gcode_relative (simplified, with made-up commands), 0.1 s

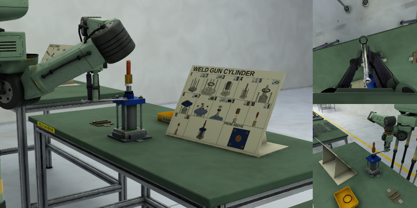R 514 58 172, 0 -3 -100, 26 96 -3, 14. Base. Camera -193 -1353 408, 56 81 -17, 82 -57 0

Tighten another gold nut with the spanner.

G91 G1 X0.2 Y1.1 Z0.0 A0.1 B0.2 C-0.3 S0.4
